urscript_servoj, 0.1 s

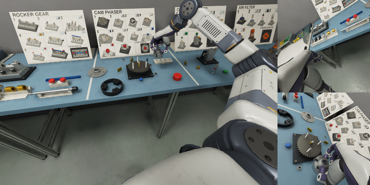R joints 91 73 -67 89 99 -79 -14, 553 -424 117, 0 -1 -100, 86 51 -1, 11, tips 17 28 107, 19 64 109, 6 45 63, -10 42 57, -22 41 51. L joints 89 92 -50 123 92 -91 32, 400 400 164, 0 0 -100, -100 0 0, 96, tips 15 12 123, 21 -106 124, 4 -106 125, -13 -107 122, -28 -104 102. Torso joints 490. Base. Head -31 46. Camera 119 -41 383, 60 -35 -72, -51 -86 0
servoj([1.5966, 1.2823, -1.1730, 1.5487, 1.7254, -1.3719, -0.2530]) # right
rq_move(225) # right
set_thumb([0.017, 0.028, 0.107]) # right
set_index([0.019, 0.064, 0.109]) # right
set_middle([0.006, 0.045, 0.063]) # right
set_ring([-0.010, 0.042, 0.057]) # right
set_little([-0.022, 0.041, 0.051]) # right
servoj([1.5582, 1.6066, -0.8764, 2.1498, 1.6090, -1.5907, 0.5523]) # left
rq_move(0) # left
set_thumb([0.015, 0.012, 0.123]) # left
set_index([0.021, -0.106, 0.124]) # left
set_middle([0.004, -0.106, 0.125]) # left
set_ring([-0.013, -0.107, 0.122]) # left
set_little([-0.028, -0.104, 0.102]) # left
set_torso([0.490])
set_base([0.000, 0.000, 0.0000])
set_head([-0.5325, 0.8011])

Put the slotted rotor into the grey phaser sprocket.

servoj([1.5858, 1.1523, -1.1537, 1.4658, 1.7931, -1.4086, -0.4168]) # right
rq_move(255) # right
set_thumb([0.018, 0.040, 0.102]) # right
set_index([0.020, 0.051, 0.102]) # right
set_middle([0.006, 0.046, 0.062]) # right
set_little([-0.021, 0.041, 0.051]) # right
servoj([1.5588, 1.6085, -0.8759, 2.1499, 1.6109, -1.5897, 0.5513]) # left
